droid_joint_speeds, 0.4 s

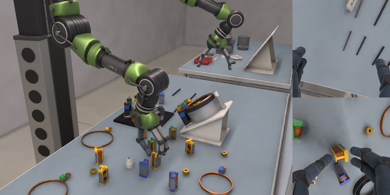R joints 18 5 70 3 -95 7, 466 -349 856, 31 -15 -94, 85 -41 34, 34, tips 0 -26 146, 12 25 147, -12 25 147. L joints 4 52 14 -2 -106 -4, 629 261 988, 0 0 -100, -100 0 0, 126, tips 0 75 145, 12 -74 147, -12 -74 147. Torso joints 842. Base. Camera 623 -1099 1365, -22 90 -38, 97 24 0

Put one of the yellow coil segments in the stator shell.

[0.00, 0.02, -0.06, 0.00, 0.04, 0.00, 0.73, 0.000, 0.000, 0.000, 0.000, 0.000, 0.000, 0.000, 0.000, 0.000, 0.00, 0.00, 0.00, 0.00, 0.00, 0.00, 0.00, 0.000, 0.000, 0.000, 0.000, 0.000, 0.000, 0.000, 0.000, 0.000, 0.000, 0.000, 0.000, 0.000]
